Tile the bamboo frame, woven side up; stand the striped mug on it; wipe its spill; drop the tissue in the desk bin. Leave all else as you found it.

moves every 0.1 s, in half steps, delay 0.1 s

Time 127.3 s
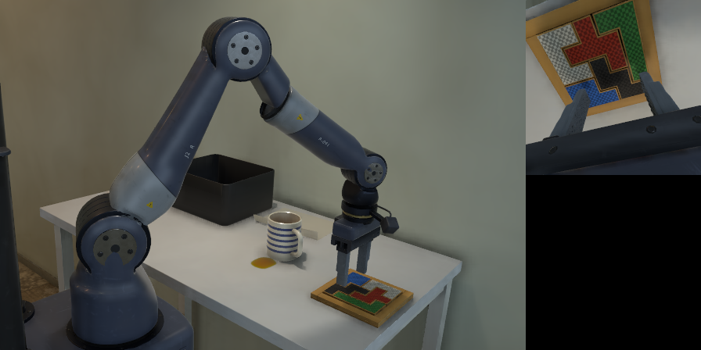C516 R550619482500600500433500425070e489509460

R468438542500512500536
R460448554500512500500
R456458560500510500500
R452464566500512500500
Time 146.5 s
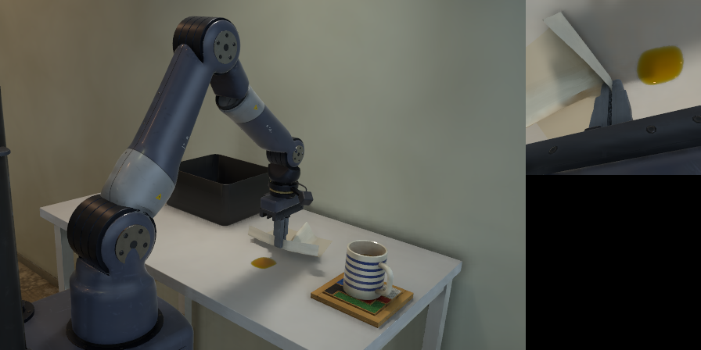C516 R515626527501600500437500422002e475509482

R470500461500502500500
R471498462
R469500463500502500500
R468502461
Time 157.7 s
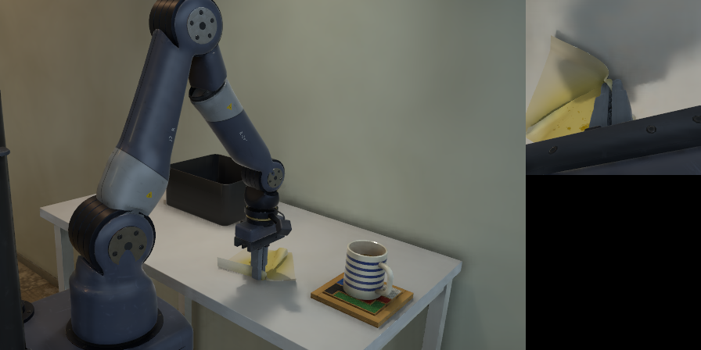C516 R503630495501600500434500425002e468500466

hold
hold
hold
hold
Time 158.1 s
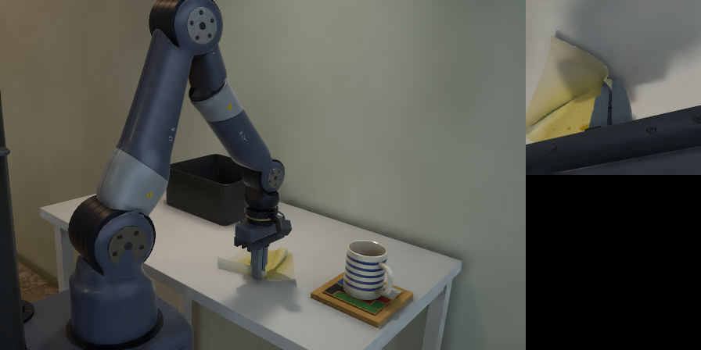C516 R503630495501600500434500425002e468500466

hold
hold
hold
hold
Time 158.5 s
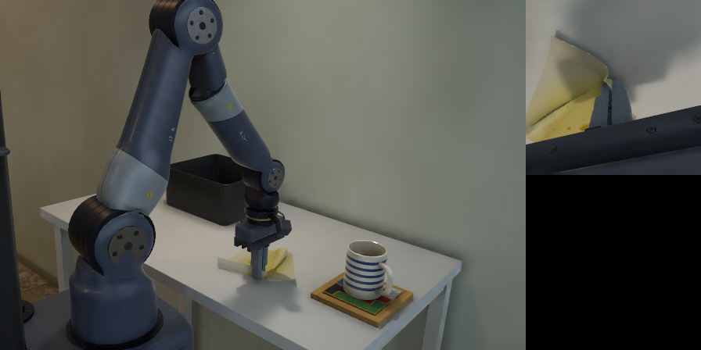C516 R503630495501600500434500425002e468500466

hold
hold
hold
hold
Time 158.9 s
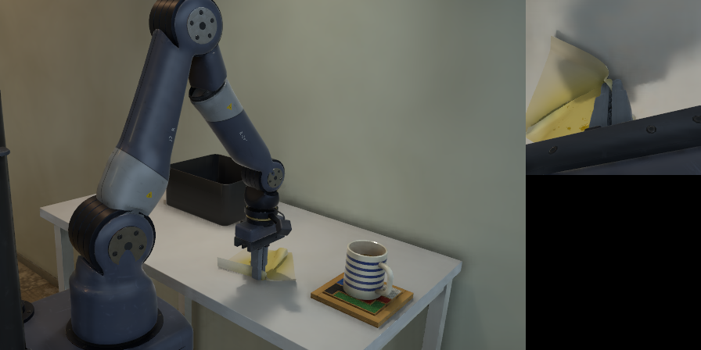C516 R503630495501600500434500425002e468500466

hold
hold
hold
hold
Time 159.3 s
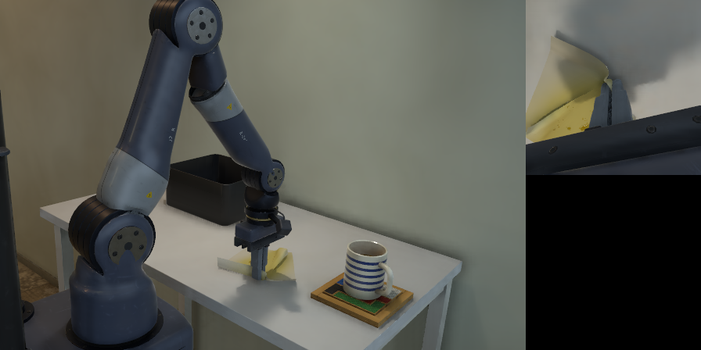C516 R503630495501600500434500425002e468500466

hold
hold
hold
hold
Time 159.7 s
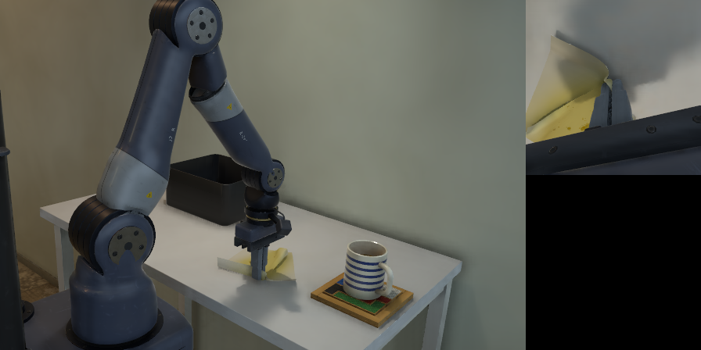C516 R503630495501600500434500425002e468500466

hold
hold
hold
R501500497
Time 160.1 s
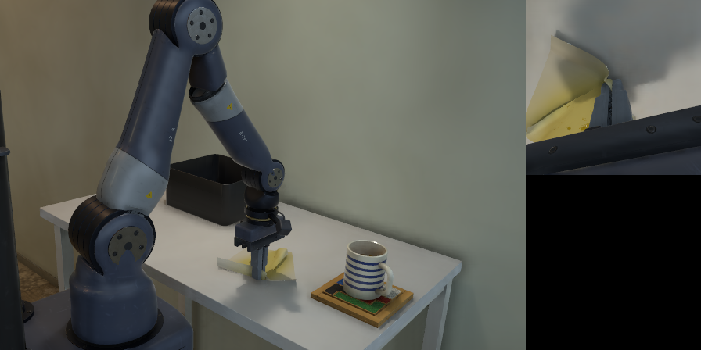C516 R503630495501600500434500425002e468500466

R500500496
R501500491
R500500489
R500500489
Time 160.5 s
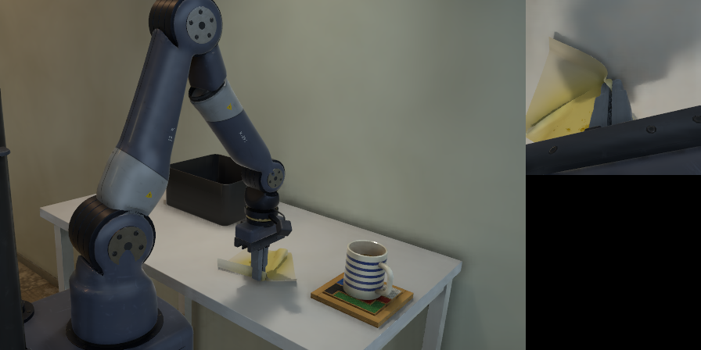C516 R503630494501600500434500424002e468500466

R500500489
R500500489
R501500491
R501500491
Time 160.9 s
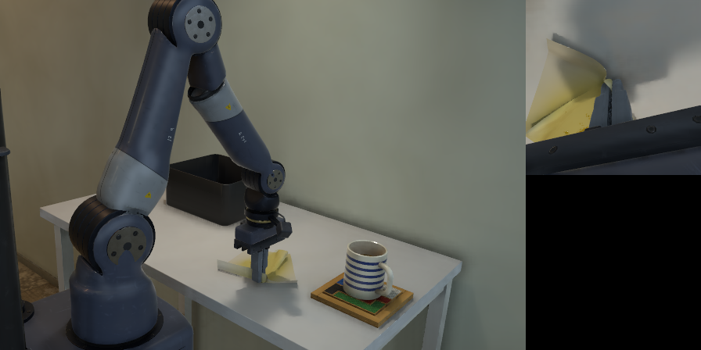C516 R503630492501600500434500425002e468500465

R502500490
R502500488
R502500488
R500500489
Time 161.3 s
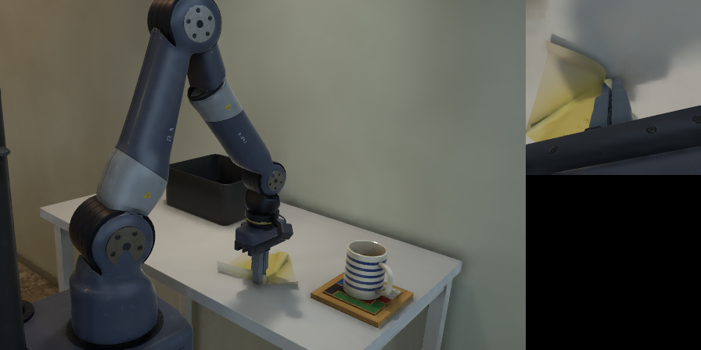C516 R504630490501600500434500425002e468500464

R500500489
R501500491
R501500491
R501500491
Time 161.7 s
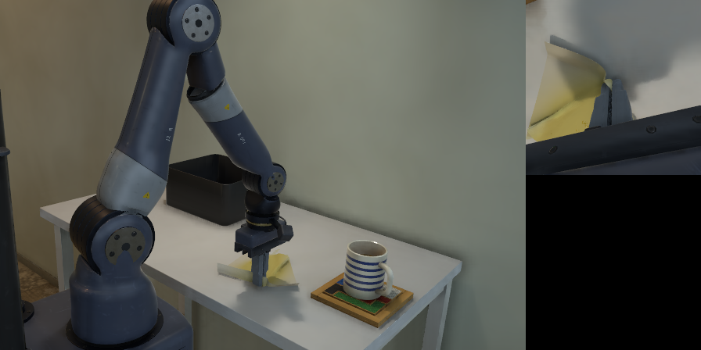C516 R504630489501600500434500425002e468500463

R500500489
R500500489
R501500491
R501500491
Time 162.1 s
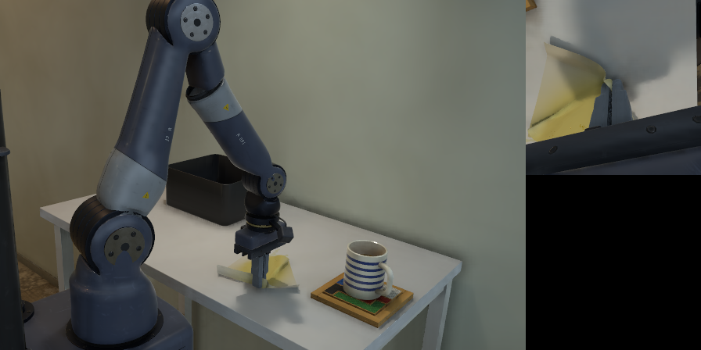C516 R504630487501600500434500425002e467499462

R500500489
R502500488
R502500488
R501498491
